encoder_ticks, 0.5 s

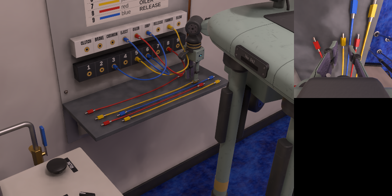R joints 61 99 -88 110 97 -89 121, 697 -54 841, 3 -4 -100, -95 -30 -1, 29. Torso joints 613. Base. Camera -605 657 1637, 80 -30 -53, -35 -94 -1
2742,3177,1044,3301,3148,1032,3430,29,613,0,0,2048

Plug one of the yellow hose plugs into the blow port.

2688,3162,1015,3215,3194,975,3389,19,613,0,0,2048
